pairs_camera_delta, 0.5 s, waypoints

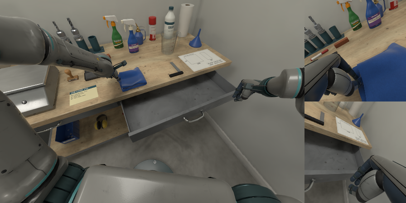R 396 -19 481, 1 59 81, 28 -78 56, 5, tips 15 38 122, 21 58 122, 4 58 123, -12 58 120, -27 60 108. L -213 -139 636, 16 47 87, 51 72 -48, 0, tips 17 -46 122, 16 -61 122, 6 -34 72, -8 -28 64, -17 -31 56. Camera 609, 0 -59 -81

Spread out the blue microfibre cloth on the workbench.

R: position x=+0 y=+0 z=+0 thumb thumb_x=+0 thumb_y=+0 thumb_z=+0 index index_x=+0 index_y=+0 index_z=+0 middle middle_x=+0 middle_y=+0 middle_z=+0 ring ring_x=+0 ring_y=+0 ring_z=+0 little little_x=+0 little_y=+0 little_z=+0 | L: position x=-4 y=-4 z=+4 grip=+12 thumb thumb_x=-3 thumb_y=+23 thumb_z=+0 index index_x=-1 index_y=-8 index_z=+1 middle middle_x=+0 middle_y=-1 middle_z=+11 ring ring_x=-1 ring_y=-1 ring_z=+10 little little_x=+0 little_y=-1 little_z=+14
